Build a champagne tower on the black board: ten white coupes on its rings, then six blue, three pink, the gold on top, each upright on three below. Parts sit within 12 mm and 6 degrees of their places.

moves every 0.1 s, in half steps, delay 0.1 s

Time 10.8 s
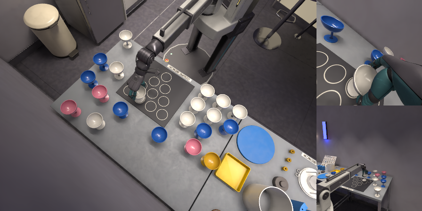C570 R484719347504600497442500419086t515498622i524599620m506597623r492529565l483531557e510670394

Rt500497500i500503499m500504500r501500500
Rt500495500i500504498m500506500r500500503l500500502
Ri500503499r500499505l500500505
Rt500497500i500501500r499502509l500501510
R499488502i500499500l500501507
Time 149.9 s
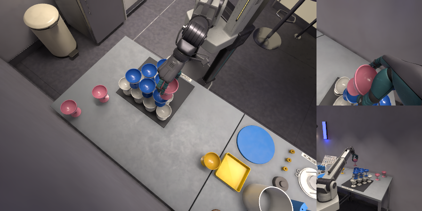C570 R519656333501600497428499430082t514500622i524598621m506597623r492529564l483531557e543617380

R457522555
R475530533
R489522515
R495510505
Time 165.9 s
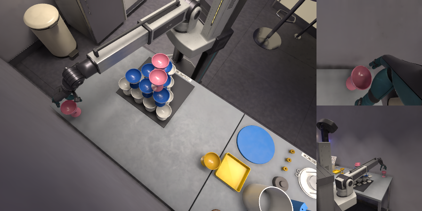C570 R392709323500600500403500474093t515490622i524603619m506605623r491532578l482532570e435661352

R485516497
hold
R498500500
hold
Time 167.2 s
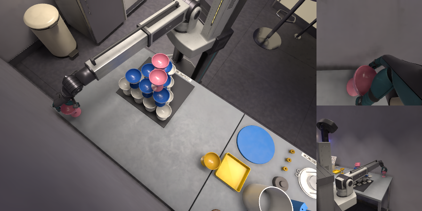C570 R388720321500600500403500476087t515497622i524599621m506599623r491532578l482532570e431671349

Rt500499500i500499500m500496500
Rt500502501i500501500m500501500
Rt500508500i499499500m500499500r500499497l501500499
R500492502t501512501i499497501m500497500r500499496l502499496
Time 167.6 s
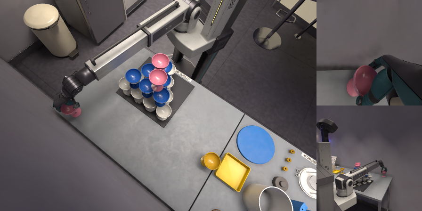C570 R388720321500600500403500476084t515497622i524597621m506596623r491531578l482532570e431671349

R501482504500498500500t500510500m500496500r500499496
R508462506500492500500i500495501m500495500r500499496l502499496
R516444509498484500500t500508500r500499496l501499496
R538428512498474500500r500499496l501499496
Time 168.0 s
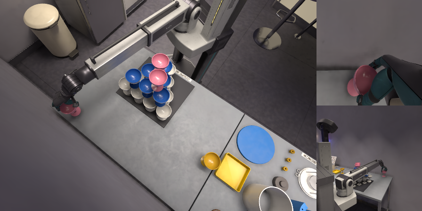C570 R389715322500600500404500472082t515500622i524598621m506596623r492530574l483530565e433664352

R555420516500468500500r500499496l501500496
R569418521500466500500r500499496l501500497
R576424526500466498500r500499496l501500498
R581428531500466498500r500499496l500500498
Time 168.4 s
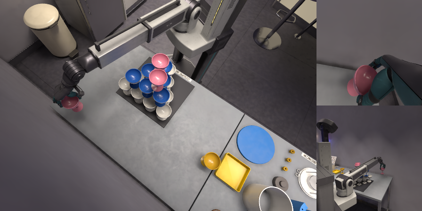C570 R402698325499600500413499451082t515500622i524597621m506596623r492529569l484530560e443650361

R583430532500466498500
R588436535500466498500r500500496l500501499
R593440538500466498500
R593444538500466498500
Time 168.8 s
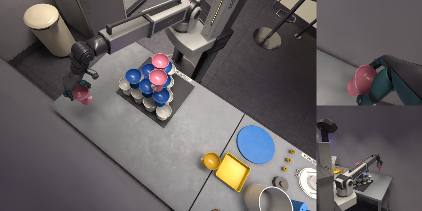C570 R420684332499600499428499431082t515500622i524597621m506596623r492528566l483530558e456639374

R588448535499466496500
R588452535499466496500i500497501r500501497l501500500
R591452537500466498500
R592452536500466498500
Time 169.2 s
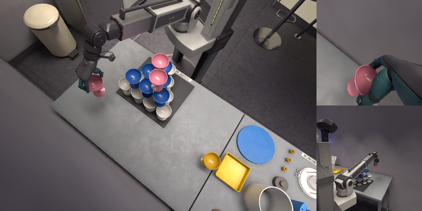C570 R440673339500600498447498415082t515500622i524598621m506596623r492529565l483531557e469631385

R592454532501466498500
R594456532501466496500
R598456533501464496500
R602458534501464496500
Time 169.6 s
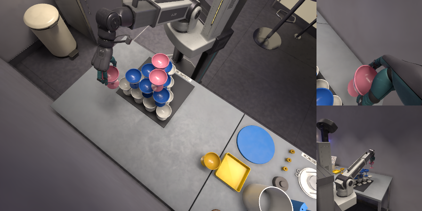C570 R460663346501600498470498405082t515500622i524598621m506596623r492529564l483531557e481623393

R603462536501466498500
R603470536500466498500
R598484535501466496500
R576506528501472496500
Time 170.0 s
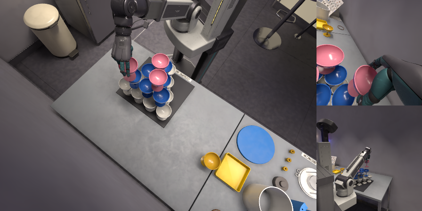C570 R483656354501600498495498400082t515500622i524598621m506596623r492529564l483531557e494619400

R552524519501480496500
R525526511501490498500
R505516505
R497506503
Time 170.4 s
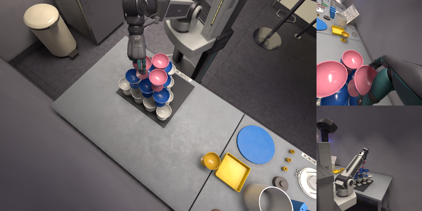C570 R493660357502600499507499400082t515500622i524598621m506596623r492529564l483531557e499623403

hold
hold
hold
R499512502501500496500
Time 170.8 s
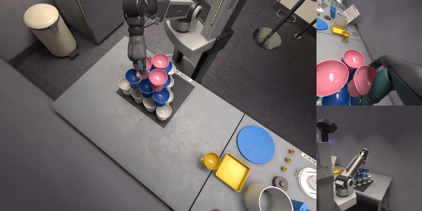C570 R493660357502600499507499400082t515500622i524598621m506596623r492529564l483531557e498623403

R499526504503500493500
R497536503
R496536501t500506501i500497501m500497501
R496526501t500502500i500499500m500499500r500500499
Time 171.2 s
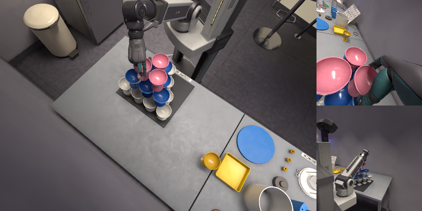C570 R493667358505600501507500400082t515499622i524598621m506596623r492529564l483531557e498629403

R496514501t500499500i500501500m500501500r500500499l500500499
Rr499500500l499500500
Rt500499500i500501500m500501500r499500500l500500501
Rt500499500i500501500m500501500r500501500l501500501
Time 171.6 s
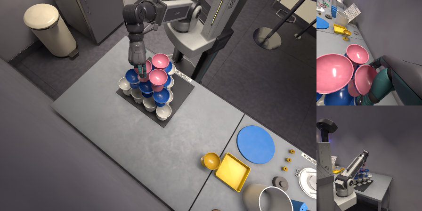C570 R493669358505600500506500400086t515498622i524600620m506597623r492529565l483531557e498630403

Rt500497500i500503499m500503500r501500500l501500500
Rt500494500i500505498m500506500r500500503l500500502
Rr499501507l500500505
R499498502i499501500r499501506l500501510
R498488500i499498501l500501506
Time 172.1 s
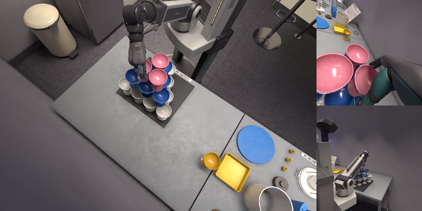C570 R493669358505600500506500400093t515492622i524604619m506603623r492530570l483530560e498630403

R500474500t500498500i500499500m500502500r500501503
R507454494r500501503l500500502
R517440486l500501503
R540438468i500501500r499501503
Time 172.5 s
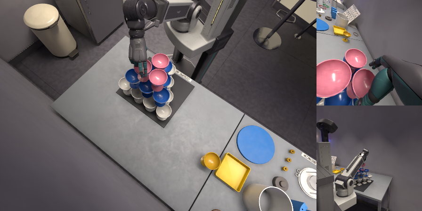C570 R495660356505600500506500400093t515490622i524603619m506605623r492531575l482531566e499623401

R561448453500498500500l500501502
R576474439r500500502l500501502
R582498430498500500500l500501502
R583518425r500500501
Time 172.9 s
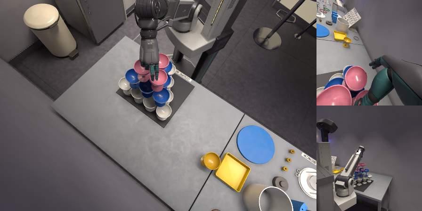C570 R511654344504600501507500400093t515490622i524604619m506605623r491531577l482533568e512617390

R579528426l500500503
R575536425l500500501
R573540424498500500500l500500501
R573542424l500500501
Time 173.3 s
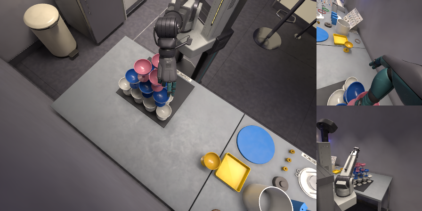C570 R528661328503600501507500400093t515490622i524604619m506605623r491532578l482533570e526622376

R571544424
R567548427498500500500
R566552429
R563556428
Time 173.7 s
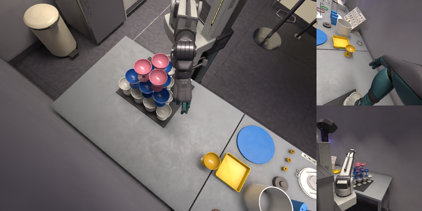C570 R542669314503600501507501400093t515490622i524604619m506605623r491532578l482532570e536628365

R561558424
R562558422498500500500
R562556420
R558556421
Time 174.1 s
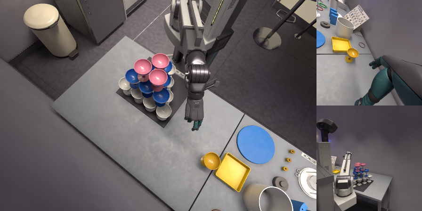C570 R558683295502600501507501400093t515490622i524604619m506605623r491532578l482532570e551639347

R553556420498500500500
R553556418
R554558416
R552558416498500500500
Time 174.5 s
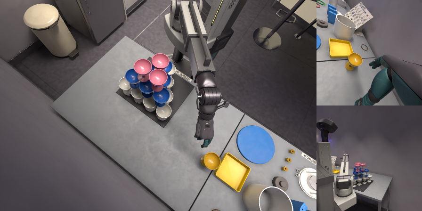C570 R570695277501600501507501400093t515490622i524604619m506605623r491532578l482532570e562649330

R550558415
R548558415
R549558419
R540550433498500500500
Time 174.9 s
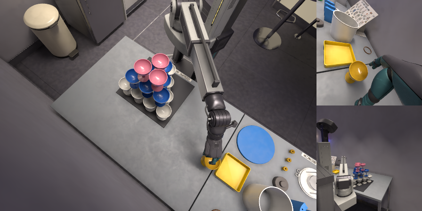C570 R582707260501600501507501400093t515490622i524604619m506605623r491532578l482532570e572659312

R528540451
R512526473
R501514487
hold
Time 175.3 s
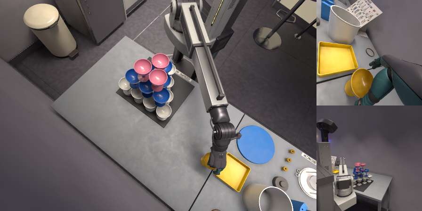C570 R587713252500600500507500400093t515490622i524604619m506605623r491532578l482532570e577664305

hold
R496500501
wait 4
R496498499
hold
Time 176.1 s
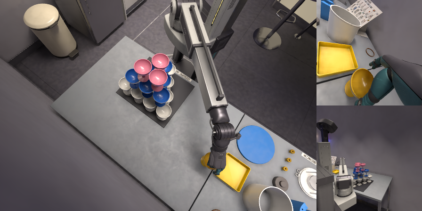C570 R587713252501600500507500400093t515490622i524604619m506605623r491532578l482532570e576665305

hold
hold
R496510501
R496522499t500502500i500498501m500498500
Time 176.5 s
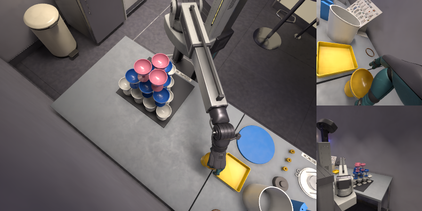C570 R586714252501600500507500400093t515490622i524604619m506605623r491532578l482532570e576665305

R496528499t500504501r500499499l501500500
R496526501t500508502i500497501m500496501r500499496l501499497
R496518501t500502500m500498500r500500499l500500501
R498510500t500504499i500496501m500495500
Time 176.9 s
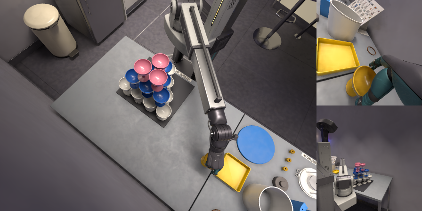C570 R586720252501600500507500400090t515496623i524601620m506601623r491531577l482532569e576670305

R498504500t500505499i500493502m500493500r500500501l500501502
Rt500509499i500491502m500490499
Rt500499500i500499500m500496500
Rt500502501i500501500m500501500
Rt500508501i499499501m500499501r500499497l501500499
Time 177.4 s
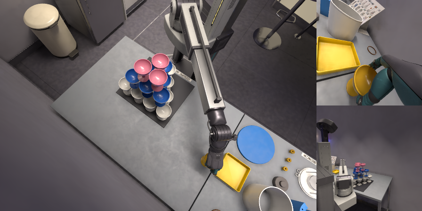C570 R586720252501600500507500400084t515497622i524597621m506596623r491531578l482532570e576671305

R497492503t500512501i499497501m500497500r500499496l502499496
R495482503t500510500i499496501m500495500r500499496
R493462506i500495501r500499496l502499496
R490444510r500499496l501499496
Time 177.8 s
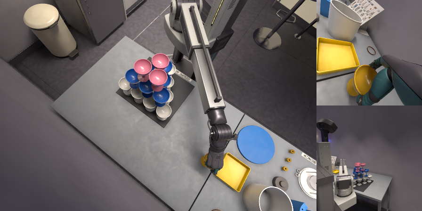C570 R586718252501600500507500400082t515499622i524597621m506596623r491530575l483531566e576669305

R479422525r500499496l501499496
R468410538r500499496l501500496
R458406549r500499496l501500496
R453412554r500499496
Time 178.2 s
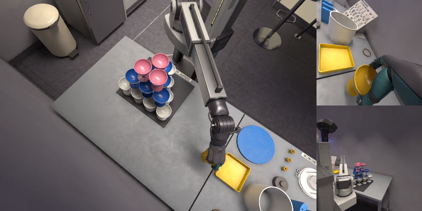C570 R580699260501600499507499400082t515499622i524597621m506596623r492529570l484530560e570652313

R448418561r500499496l500500498
R445422566t501509501r500500496l500500498
R446424568
R444426570
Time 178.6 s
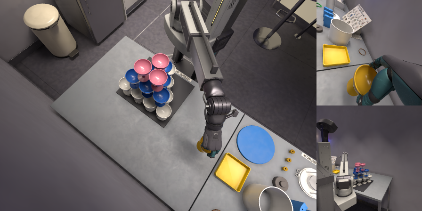C570 R569682273501600499507499400082t515499622i524597621m506596623r492528566l483530557e561638326

R442432571i499497501r500500497l500501500
R441436573501500498500
R441436575
R439436576
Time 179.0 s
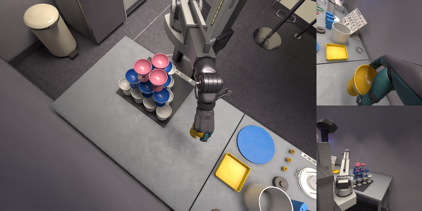C570 R557668289502600499507499400082t515499622i524597621m506596623r492528564l483531556e551627341

R439438576
R439442574
R439444574
R439444574
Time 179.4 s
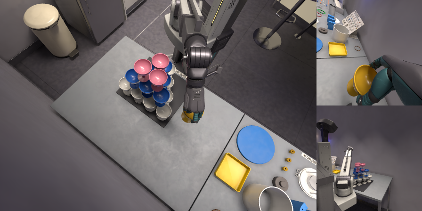C570 R547657303502600499507499400082t515499622i524597621m506596623r492528564l483531556e543619352

R437444574
R436446576t499509500i500496501
R434446579
R434446581
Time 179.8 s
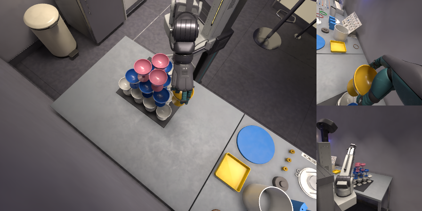C570 R534645319502600499507499400082t515499622i524597621m506596623r492528564l483531556e532610366

R434448581
R434452579
R436456578501500498500
R434462581
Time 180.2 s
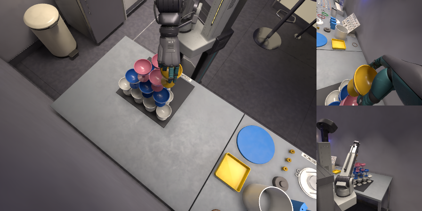C570 R520633338503600499507499400082t514499622i524597621m506596623r492528564l483531556e519599385

R433474583
R434488581t501509501
R448514561
R463534537
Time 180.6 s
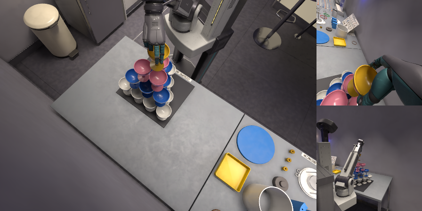C570 R507631354503600499507499400082t514499622i524597621m506596623r492528564l483531556e509598399

R479532517
R491516506
R496506501
hold
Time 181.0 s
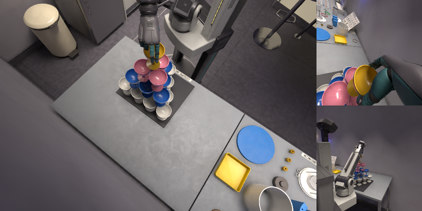C570 R505636356503600499507499400082t514499622i524597621m506596623r492528564l483531556e508602400

hold
hold
R498510500
R499522502500500498500
R500530502
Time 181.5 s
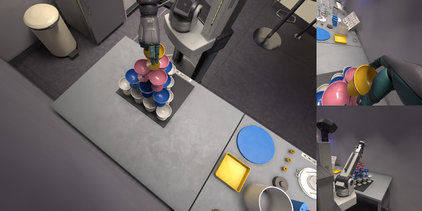C570 R506637356503600500507499400082t514499622i524597621m506596623r492528564l483531556e508604401

R498530500t501507500i499497500m500497500
R498524500t500502500i500499500m500499500r500500499
R496514501t500499500i500501500m500501500r499500500
Rr499500500
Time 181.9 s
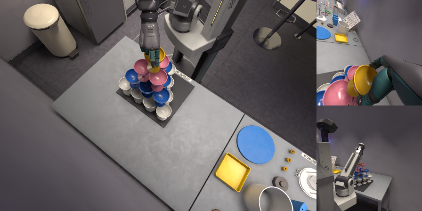C570 R506643356503600500507499400083t514499622i524597621m506596623r492528564l483531556e508609401

Rt500499500i500501500m500501500r500500499
Rt500499500i500501500m500501500r501500500
Rt500497500i500503499m500503500
Rt500495500i500504499m500506500r500500503l500500502
Rl500499506
R496498501i500501500r499502508l500499508
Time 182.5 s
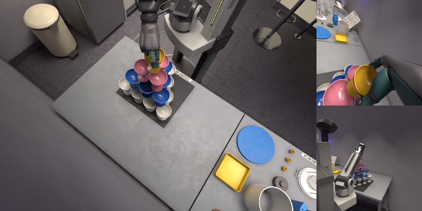C570 R506643356503600499507499400093t514493622i524602620m506601623r492528566l483531558e508609401

R496488501t501499500r499502507l500500506
R496474501t501498500i500501500m500502500r499501504
R495454503r500501503l500501502
R491438504r500501503l500501502
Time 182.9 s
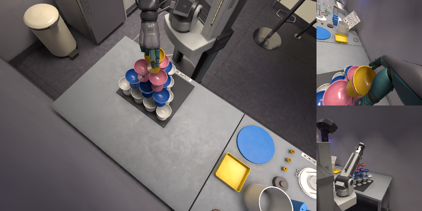C570 R506639356503600499507499400093t515491622i524602620m506604623r491530574l482531565e508604401

R475424506r500501503l500501502
R455420508r500501502l500501505
R429432514
R410452519r500500501l500501502
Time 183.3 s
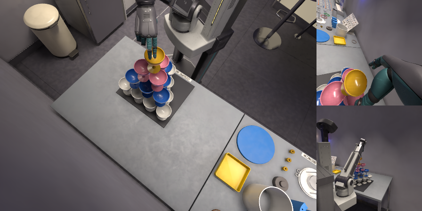C570 R500623358503600499507499400093t515490622i524603619m506605623r491531577l482532569e500590401

R394472522l500500501
R388488524l500500501
R388498524
R392500523
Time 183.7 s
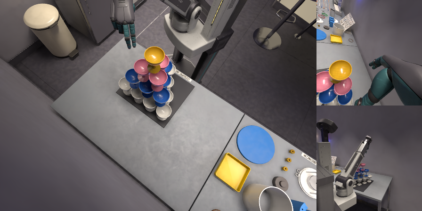C570 R478618362504600499507499400093t515490622i524603619m506605623r491531578l482532570e480585404

R408500521
R428502517
R455502510
R474500504
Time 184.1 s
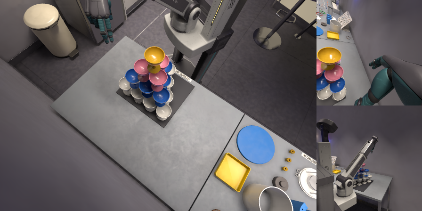C570 R461618366504600499507499400093t515490622i524603619m506605623r491531579l482532570e467585406

hold
R494500501
hold
hold
hold
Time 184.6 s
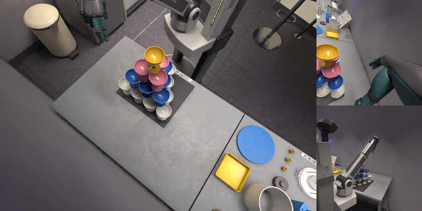C570 R459618366503600499507499400093t515490622i524603619m506605623r491531579l482532570e466585406

hold
R498502500
hold
hold
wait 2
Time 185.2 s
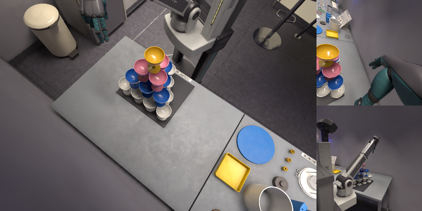C570 R459618366503600499507499400093t515490622i524603619m506605623r491531579l482532570e466585406

hold
hold
hold
hold
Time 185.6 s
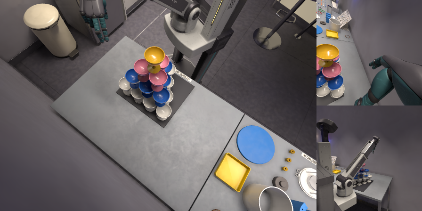C570 R459618366503600499507499400093t515490622i524603619m506605623r491531579l482532570e466585406

hold
hold
hold
hold
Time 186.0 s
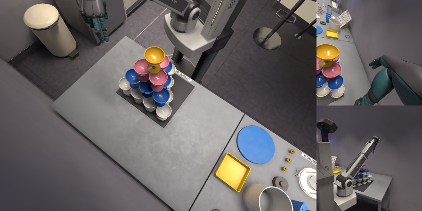C570 R459618366503600499507499400093t515490622i524603619m506605623r491531579l482532570e466585406

done
